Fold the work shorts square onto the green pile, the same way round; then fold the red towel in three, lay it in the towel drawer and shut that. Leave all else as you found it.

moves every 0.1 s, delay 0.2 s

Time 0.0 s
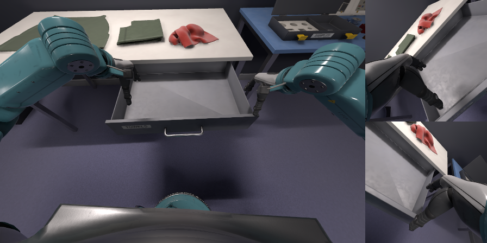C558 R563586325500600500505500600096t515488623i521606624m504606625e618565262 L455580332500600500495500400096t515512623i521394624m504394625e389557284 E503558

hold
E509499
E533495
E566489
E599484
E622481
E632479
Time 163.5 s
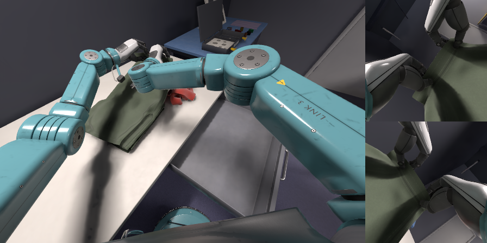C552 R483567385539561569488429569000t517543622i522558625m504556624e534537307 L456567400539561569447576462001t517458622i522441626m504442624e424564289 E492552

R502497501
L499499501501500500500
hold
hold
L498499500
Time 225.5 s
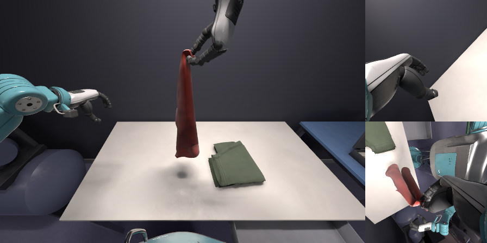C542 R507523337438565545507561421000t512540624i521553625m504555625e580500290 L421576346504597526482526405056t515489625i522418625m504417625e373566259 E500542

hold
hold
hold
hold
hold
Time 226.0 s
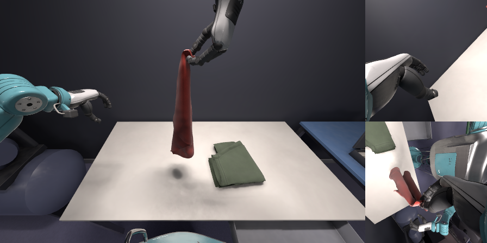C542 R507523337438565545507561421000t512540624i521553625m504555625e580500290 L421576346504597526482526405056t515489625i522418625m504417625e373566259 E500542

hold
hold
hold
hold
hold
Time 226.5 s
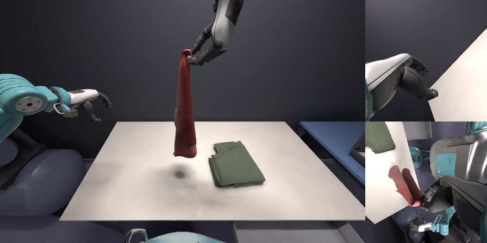C542 R507523337438565545507561421000t512540624i521553625m504555625e580500290 L421576346504597526482526405056t515489625i522418625m504417625e373566259 E500542

hold
hold
hold
hold
hold
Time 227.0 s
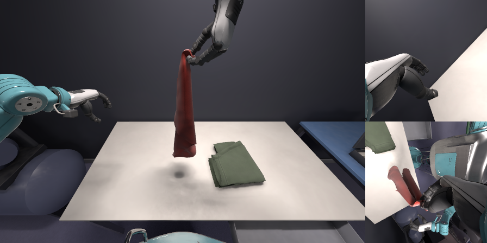C542 R507523337438565545507561421000t512540624i521553625m504555625e580500290 L421576346504597526482526405056t515489625i522418625m504417625e373566259 E500542

hold
hold
hold
hold
hold
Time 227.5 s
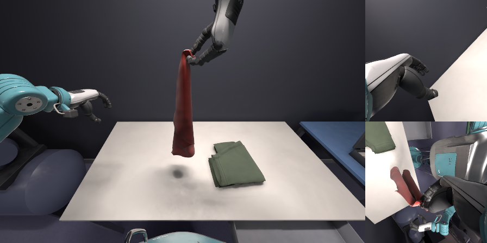C542 R507523337438565545507561421000t512540624i521553625m504555625e580500290 L421576346504597526482526405056t515489625i522418625m504417625e373566259 E500542

hold
hold
hold
hold
hold
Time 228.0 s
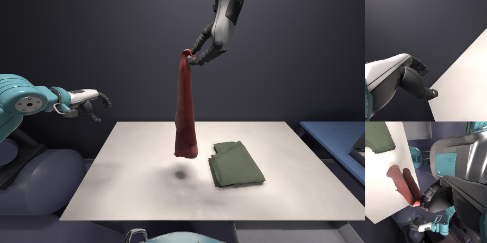C542 R507523337438565545507561421000t512540624i521553625m504555625e580500290 L421576346504597526482526405056t515489625i522418625m504417625e373566259 E500542

hold
hold
hold
hold
hold
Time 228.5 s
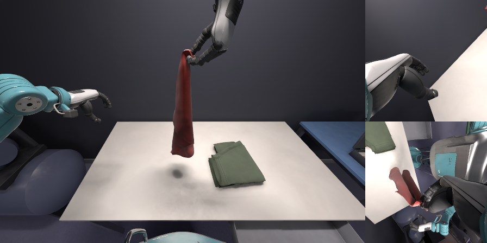C542 R507523337438565545507561421000t512540624i521553625m504555625e580500290 L421576346504597526482526405056t515489625i522418625m504417625e373566259 E500542

hold
hold
hold
hold
hold
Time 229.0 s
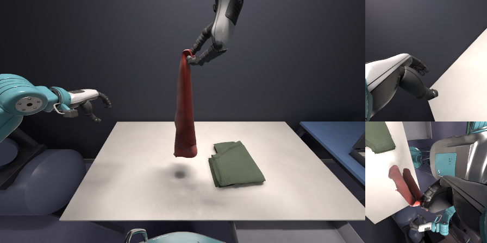C542 R507523337438565545507561421000t512540624i521553625m504555625e580500290 L421576346504597526482526405056t515489625i522418625m504417625e373566259 E500542

hold
hold
hold
hold
hold
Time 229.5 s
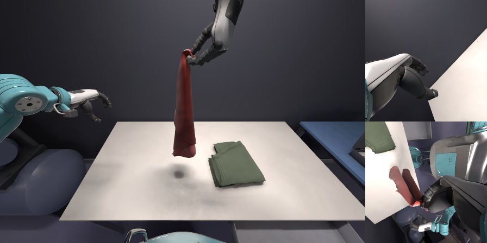C542 R507523337438565545507561421000t512540624i521553625m504555625e580500290 L421576346504597526482526405056t515489625i522418625m504417625e373566259 E500542

hold
hold
hold
hold
hold
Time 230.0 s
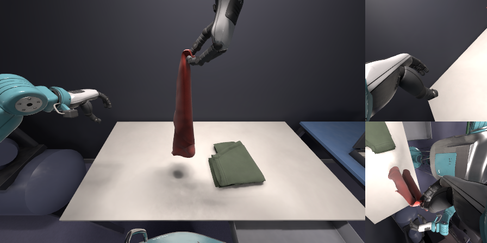C542 R507523337438565545507561421000t512540624i521553625m504555625e580500290 L421576346504597526482526405056t515489625i522418625m504417625e373566259 E500542

hold
hold
hold
hold
hold
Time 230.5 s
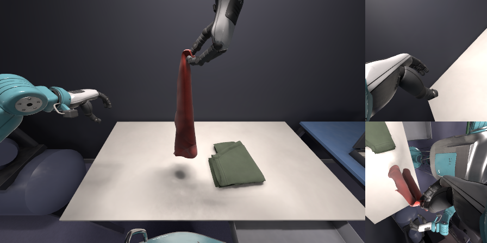C542 R507523337438565545507561421000t512540624i521553625m504555625e580500290 L421576346504597526482526405056t515489625i522418625m504417625e373566259 E500542

hold
hold
hold
hold
hold
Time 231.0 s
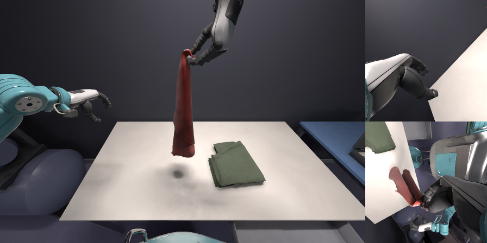C542 R507523337438565545507561421000t512540624i521553625m504555625e580500290 L421576346504597526482526405056t515489625i522418625m504417625e373566259 E500542

hold
hold
hold
hold
hold
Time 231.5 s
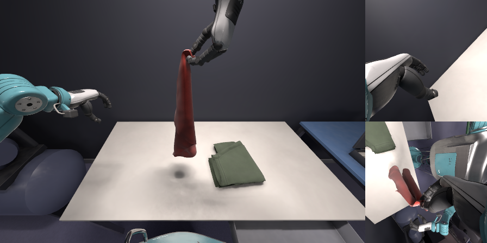C542 R507523337438565545507561421000t512540624i521553625m504555625e580500290 L421576346504597526482526405056t515489625i522418625m504417625e373566259 E500542

hold
L502500499499500497500t500501500i500499500
L504501499499500494500t500502500i500498500m500499500
L507501498498500490500
L508502497498500488500t500502500i499498500m500498500
L510503497497500486500
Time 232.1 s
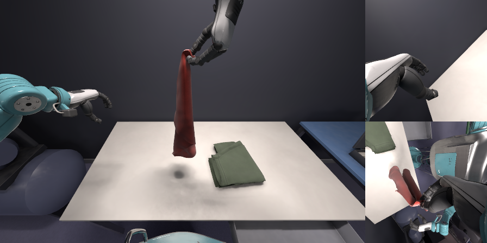C542 R507523337438565545507561421000t512540624i521553625m504555625e580500290 L422576345510596525484526405058t515490625i522417625m504416625e373567258 E500542

L511504497497500485500t500502500i500498500m500498500
L511503497497500484500
L511503497497500484500t500502500i500498500m500498500
L511503497497500484500
L511504497498500484500t500502500i500498500m500498500
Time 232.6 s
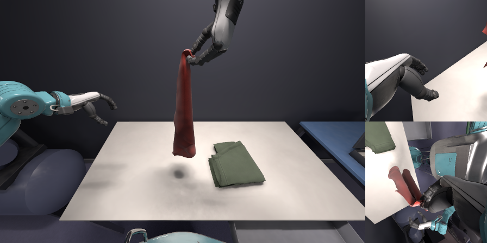C542 R507523337438565545507561421000t512540624i521553625m504555625e580500290 L429577343535592520491524403063t515492625i521414625m504414625e373570255 E500542

L511504497498499484500
L511504497497500484500t500502500i500498500m500498500
L512504497497500484500
L512504497497500484500t500502500i500498500m500498500
L512504497497500484500
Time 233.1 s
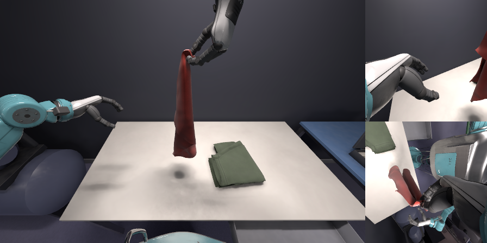C542 R507523337438565545507561421000t512540624i521553625m504555625e580500290 L435578342559579515497521402068t515494625i521412625m504412625e374576251 E500542

L512505497497500485500t500502500i500498500m500498500
L511505497497500485500
L512505497497500484500t500502500i500498500m500498500
L512505497497500484500
L512505496497500484500t500503500i500498500m500498500
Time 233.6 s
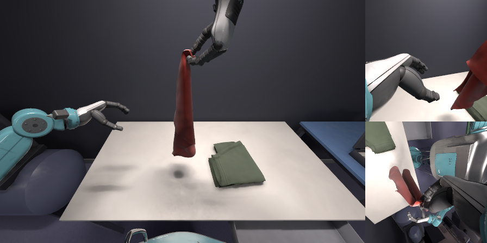C542 R507523337438565545507561421000t512540624i521553625m504555625e580500290 L442580340579560512503516401072t515496625i521409626m504409625e378583248 E500542

L512505496497500484500
L513505497498499484500i500498500m500498500
L513505497498499485500
L513505496497500485500t500502500i500498500m500498500
L512505496497500484500i500499500
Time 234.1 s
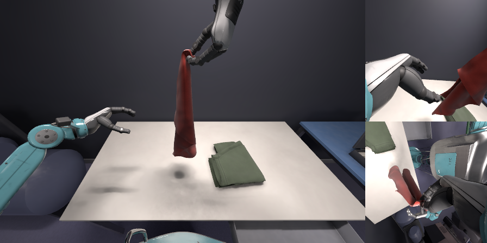C542 R507523337438565545507561421000t512540624i521553625m504555625e580500290 L449582338593536510507509401078t515499625i521407626m504407625e384593244 E500542

L512505497497500484500i500499500m500498500
L512505497497500485500i500499500m500499500
L512504497498500487500t500501500m500499500
L510504498498500489500
L507503498499500492500
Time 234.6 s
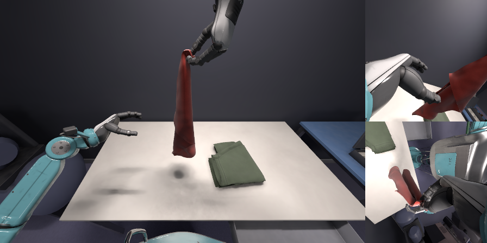C542 R507523337438565545507561421000t512540624i521553625m504555625e580500290 L456583336599510509509502400082t515501625i521405626m504405625e393602241 E500542

L503501499499500496500
hold
L500500500500500500500
hold
hold
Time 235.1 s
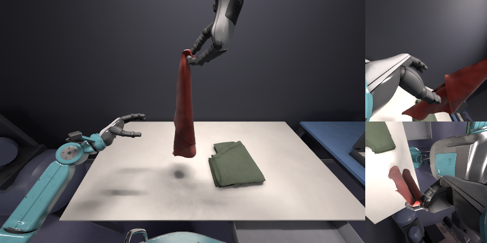C542 R507523337438565545507561421000t512540624i521553625m504555625e580500290 L458583336600500509509499400083t515502625i521405626m504404625e396604240 E500542

hold
hold
hold
hold
hold
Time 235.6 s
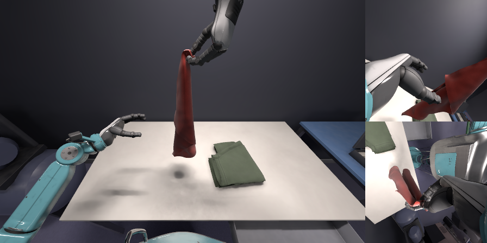C542 R507523337438565545507561421000t512540624i521553625m504555625e580500290 L458584336600500509509499400083t515502625i521405626m504404625e396604240 E500542

R500500500500498500500 L500500501500501500500
R500501500501496500500 L501499502500503500500
R500502500501494499500 L501499503500504500500t501497500i500502500m500501500
R501503499502492499500 L501499504500505500500t501499500i500501500
R501503499502490499500 L501499504500506500500t500497500i500502500m500502500
R501503499502489499500 L502498504500506500500t500501500i500499500m500500499
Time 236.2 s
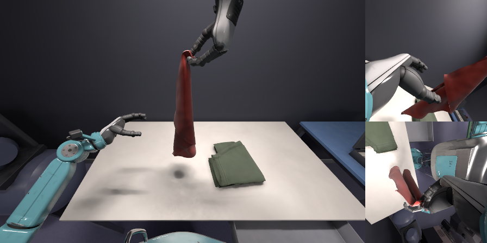C542 R507524337435564541514563423000t512540624i521553625m504555625e579501291 L459583337600500504504499400080t515500625i521406626m504405625e397604243 E500542

R500503499502489499500 L502498505500506500500t500501500i500499500m500501500
R500503499502489499500 L502498505500507500500t500501500i500499500
R500503499502489499500 L502499504500507500500i500501500
R500503499502489498500 L502499504500506500500t500499500
R500503499502489498500 L501498505500506500500t500497500i500502500m500501500
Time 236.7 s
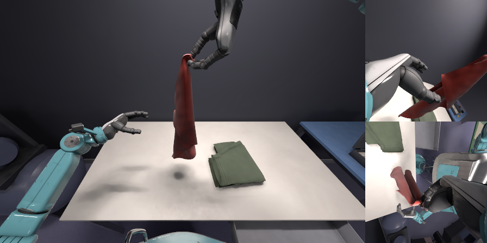C542 R507525336429564529530565430000t512540624i521553625m504555625e578502292 L460582338600500492492500400080t515501625i521405626m504406625e398603250 E500542

R500503499502489499500 L501498505500506500500t500499500i500501500
R500503499502489499500 L501499505500506500500t500498500i500502500m500502500
R501503499502489499500 L502499505500507500500t500494500i500505500m500503500
R501502499502489499500 L502498505500507500500t500499500i500501500m500501500
R500503499502489499500 L502498504500506500500t500501500
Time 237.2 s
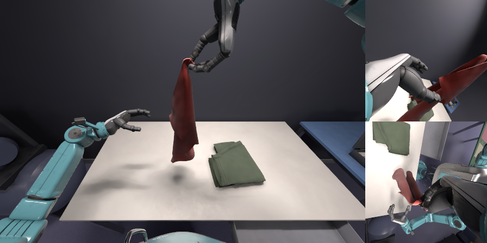C542 R507527335426565517545566440000t512540624i521553625m504555625e575504294 L460582341598500480480500402074t515497625i521409626m504408625e400602257 E500542

R500503499502489499500 L502498504500506500500m500499500
R500503499502489499500 L501498505500506500500
R500503499502489499500 L501498505500506500500
R500503499502489498500 L502499505500506500500m500501500
R500502499502489498500 L502499504500507500500t500498500i500502500
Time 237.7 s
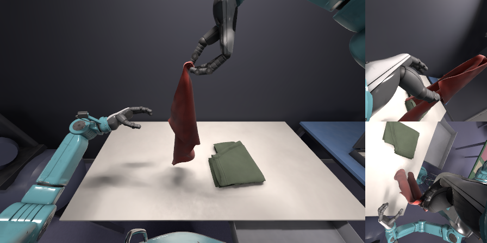C542 R507529334425566505557567452000t512540624i521553625m504555626e573505295 L461581343595500469469500405075t515498625i521408626m504408625e402599264 E500542

R500502499502489499500 L502498504500507500500t500500499i500501500
R499503499502490499500 L502498504500506500500t500498500i500501500m500501500
R500503499502490499500 L502498504500505500500t500501500
R500502499501492499500 L501499503500504500500
R500501499501494500500 L501499502500503500500
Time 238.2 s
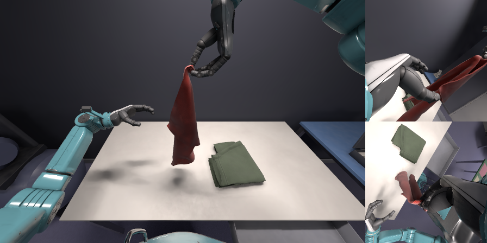C542 R507530333427568493566567466000t513540624i521553625m504555626e570505296 L462580344591499459459500409072t515497625i521409626m504409625e404596272 E500542

L501500501
Lt500499500
R500500500
hold
hold
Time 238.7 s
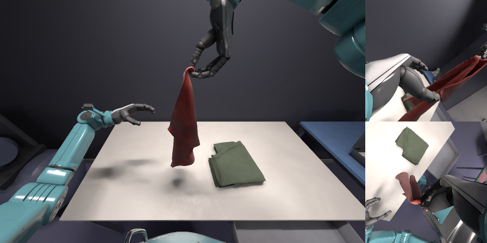C542 R507530333428568490568567471000t513540624i521553625m504555626e570506296 L462580345590499456456500410073t515497625i521410626m504409625e405595273 E500542

hold
hold
hold
hold
hold
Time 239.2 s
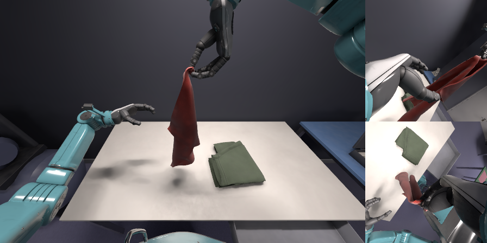C542 R507530333428568490568567471000t513540624i521553625m504555626e570506296 L462580345590499456456500410073t515497625i521410626m504409625e405595273 E500542

hold
hold
hold
hold
hold
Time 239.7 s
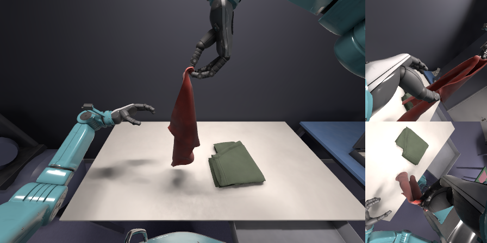C542 R507530333428568490568567471000t513540624i521553625m504555626e570506296 L462580345590499456456500410073t515497625i521410626m504409625e405595273 E500542

hold
hold
hold
hold
hold
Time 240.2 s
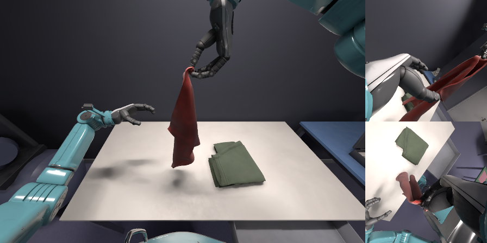C542 R507530333428568490568567471000t513540624i521553625m504555626e570506296 L462580345590499456456500410073t515497625i521410626m504409625e405595273 E500542

hold
hold
hold
hold
hold
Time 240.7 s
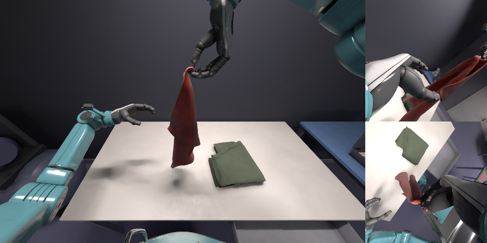C542 R507530333428568490568567471000t513540624i521553625m504555626e570506296 L462580345590499456456500410073t515497625i521410626m504409625e405595273 E500542

hold
hold
hold
hold
hold
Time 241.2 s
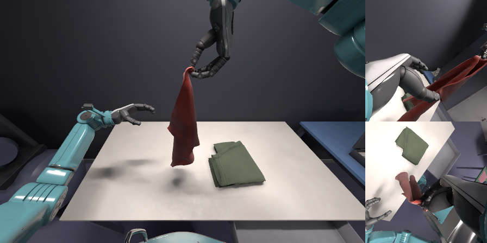C542 R507530333428568490568567471000t513540624i521553625m504555626e570506296 L462580345590499456456500410073t515497625i521410626m504409625e405595273 E500542

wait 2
L503501498500501500500t500499500
L508501496t500494500i500503500m500502500
L513502494t500497500m500503500
L516502492500501500500t500495500i500503500
L518502491t500499500i500501500m500502500
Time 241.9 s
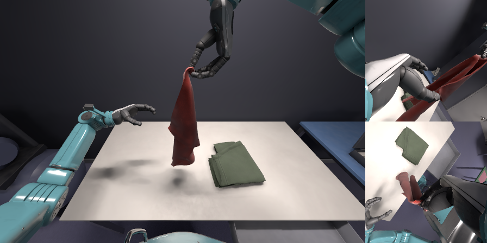C542 R507530333428568490568567471000t513540624i521553625m504555626e570506296 L464580344590499456456500410068t515494625i521411626m504410625e406596273 E500542

L520501490500501500500t500499500i500501500
L520502490500501500500t500493500i500505500m500503500
L520502490500501500500t500496500i500504500m500505500
L520501490500501500500t500496500i500504500m500505500
L520500489500501500500t500497500i500505500m500505500
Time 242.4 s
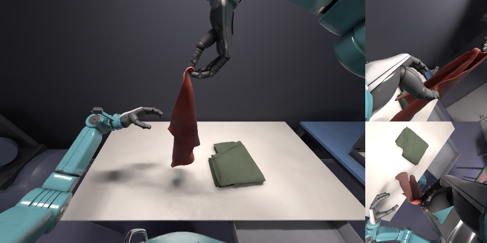C542 R507530333428568490568567471000t513540624i521553625m504555626e570506296 L474581339589499454454500411059t515489625i521415626m504414625e408600270 E500542

L520500489t500498500i500502500m500501500
L520500489t500492499i500505499m500502499e501504495
L519500489t500501500i500501500m500501500
L516500490t500495500i500504500m500503500
L513500492t500501500i500501500m500502500
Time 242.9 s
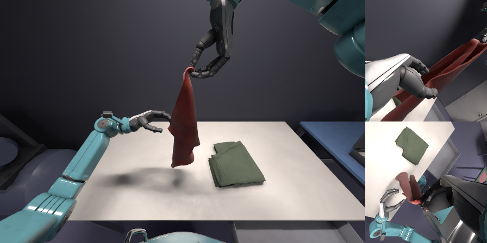C542 R507530333428568490568567470000t513540624i521553625m504555626e569506296 L485581333588500453453500412048t515483624i521421625m504419625e410602268 E500542

L510500494t500497500i500502500m500501500
Lt500502500i500499500m500501500
L502500499
hold
hold
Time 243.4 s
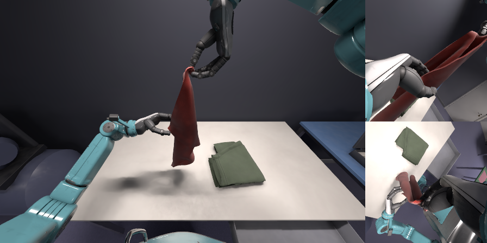C542 R507530333428568490568567471000t513540624i521553625m504555626e569506296 L490581330588500453453500412046t515483624i521423625m504422625e411603266 E500542

hold
hold
hold
Lt500498500i500503500m500502500
Lt500496500i500502500m500501500
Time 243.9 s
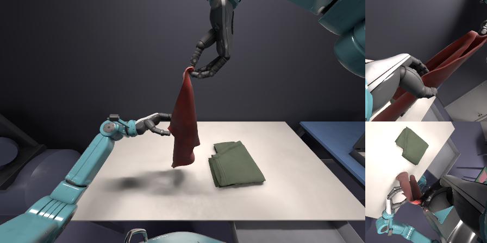C542 R507530333428568490568567471000t513540624i521553625m504555626e570506296 L490581330588500453453500412047t515484624i521422625m504422625e411604266 E500542

L499500499t500490499i500506500m500503500
Lt500498500i500501500m500501500
Lt500502500m500501500
hold
Lt500499500i500501500
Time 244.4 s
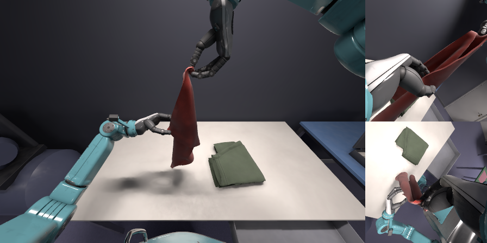C542 R507530333428568490568567471000t513540624i521553625m504555626e570506296 L490581330588499453453500412039t515479624i521426625m504425625e411604266 E500542

Lt500493500i500504500m500501500
Lt500498500i500502500m500502500
Lt500496500i500503500
Lt501492498i500506499m500504499
L500500499t500499500i500502500m500504500
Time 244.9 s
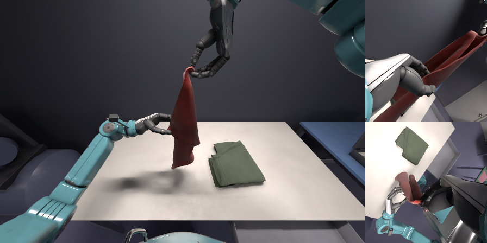C542 R507530333428568490568567471000t513540624i521553625m504555626e570506296 L490581330588500453453500412035t515477624i521428625m504426625e411604266 E500542

Lt500496499i500503499m500502500
Lt499504501i500498501
Lm500501501
Lt500503501
Lt500495499i500504499m500501500
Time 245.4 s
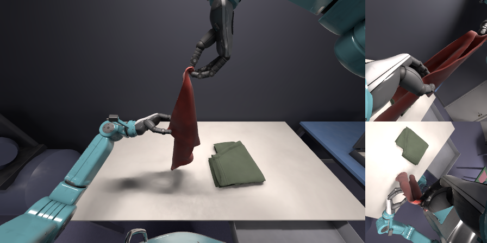C542 R507530333428568490568567471000t513540624i521553625m504555626e570506296 L490581329588500453453500412030t515475624i521430626m504429625e411604266 E500542

L499500499t500498500i500503500m500503500
Lt500496499i500504499m500502499
Lt501492499i500506499m500504499
Lt500501500i500501500m500501500
Lt500496499i500503499m500502499
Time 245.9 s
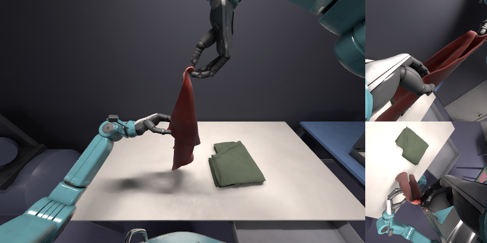C542 R507530333428568490568567471000t513540624i521553625m504555626e570506296 L489581329588500453453500412021t516470624i521435625m504433625e411604266 E500542

Lt499503501i500499501m500501501
Lt500499501i500502501m500504501
hold
L500500499t500495499i500503499m500502499
Lt500499500i500501500m500501500
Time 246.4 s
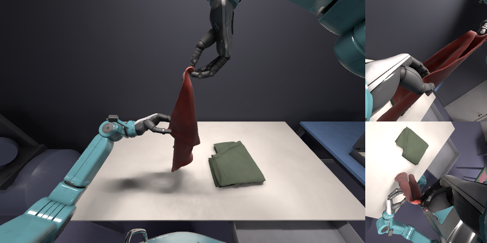C542 R507530333428568490568567471000t513540624i521553625m504555626e570506296 L489581329588500453453500412018t515470624i521437626m505437626e411604266 E500542

Li500501500m500501500
Lt500496499i500504499m500503499
Lt500499500i500502500m500502500
Lt500496499i500503499m500502499
Lt501491497i500506498m500503499
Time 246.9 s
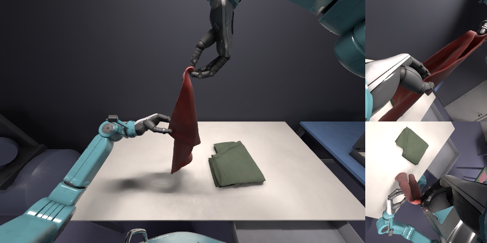C542 R507530333428568490568567471000t513540624i521553625m504555626e570506296 L489581329588500453453500412010t515466624i521441625m505439625e410604265 E500542

Lt501484494i499511496m500506497
L499500499t501486495m500505498
hold
Lt501487495i500508497
Li500509497m500503499
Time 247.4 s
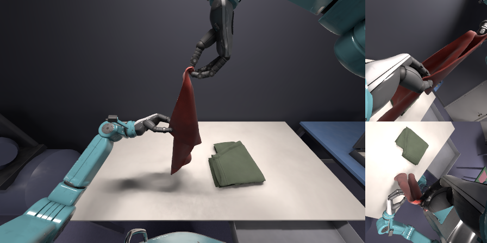C542 R507530333428568490568567471000t513540624i521553625m504555626e570506296 L489581329588500453453500412002t515461622i520445624m504443623e410604265 E500542

L500500499m500504499
hold
Lt501486495
Li500509496m500504499
Li500510496
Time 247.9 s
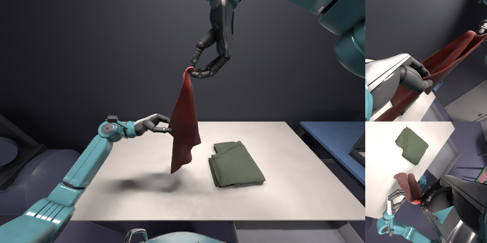C542 R507530333428568490568567471000t513540624i521553625m504555626e570506296 L489581328588500453453500412002t516461622i521445624m504443624e410604265 E500542

hold
L498499501t501485494m500505498
L494498501
L490497501
L489496501
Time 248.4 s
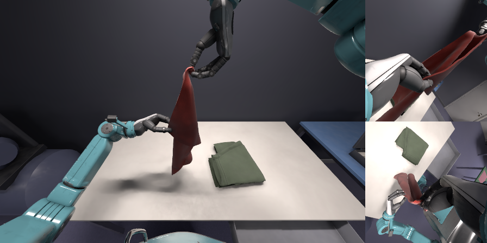C542 R507530333428568490568567471000t513540624i521553625m504555626e569506296 L488581329588500453453500412002t516461623i521445624m504444624e410604265 E500542

L490496501
L490496502
L490496502
L490496501
L492497500
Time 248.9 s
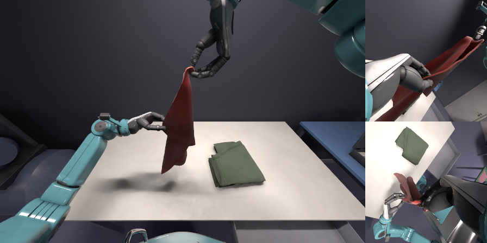C542 R507530333428568490568567471000t513540624i521553625m504555626e570506296 L483579329588500453453500412001t516461623i521445624m504444624e407602265 E500542

hold
hold
hold
hold
hold
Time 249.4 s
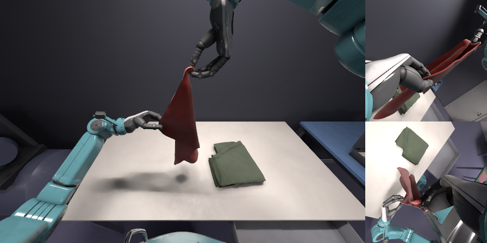C542 R507530333428568490568567470000t513540624i521553625m504555626e570506296 L481578329588500453453500412001t516461623i521445624m504444624e406602265 E500542

hold
hold
hold
hold
hold
